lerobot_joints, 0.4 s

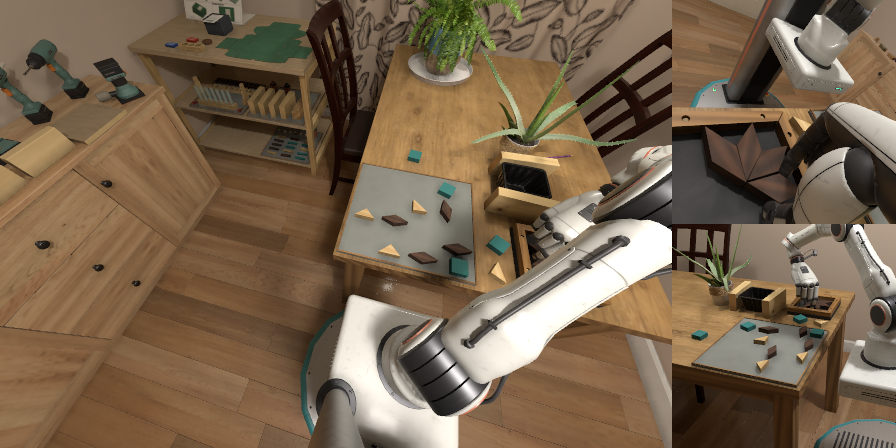R joints 40 42 73 -42 127 140, 455 -342 42, -1 -1 -100, -71 71 0, 19, tips 22 39 176, 22 93 178, 9 64 89, -14 60 80, -32 59 73. Torso joints 377. Base. Camera 7 173 669, 50 14 -85, 27 -96 0
{"j1.pos": 39.6, "j2.pos": 42.2, "j3.pos": 73.0, "j4.pos": -42.2, "j5.pos": 126.7, "j6.pos": 140.4, "grip.pos": 14, "thumb_x.pos": 21.6, "thumb_y.pos": 38.6, "thumb_z.pos": 176.4, "index_x.pos": 22.1, "index_y.pos": 92.8, "index_z.pos": 178.2, "middle_x.pos": 9.5, "middle_y.pos": 64.1, "middle_z.pos": 89.4, "ring_x.pos": -14.3, "ring_y.pos": 60.0, "ring_z.pos": 80.5, "little_x.pos": -31.9, "little_y.pos": 59.2, "little_z.pos": 72.9, "t1.pos": 376.8, "forward.pos": 0.0, "left.pos": 0.0, "turn_left.pos": 0.0}

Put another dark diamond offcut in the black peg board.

{"j1.pos": 39.7, "j2.pos": 41.4, "j3.pos": 72.6, "j4.pos": -43.3, "j5.pos": 128.5, "j6.pos": 139.3, "grip.pos": 16, "thumb_x.pos": 21.8, "thumb_y.pos": 37.9, "thumb_z.pos": 176.3, "index_x.pos": 22.0, "index_y.pos": 95.5, "index_z.pos": 178.2, "middle_x.pos": 9.4, "middle_y.pos": 64.2, "middle_z.pos": 89.4, "ring_x.pos": -14.4, "ring_y.pos": 60.0, "ring_z.pos": 80.5, "little_x.pos": -31.5, "little_y.pos": 59.2, "little_z.pos": 73.0, "t1.pos": 377.0, "forward.pos": 0.0, "left.pos": 0.0, "turn_left.pos": 0.0}
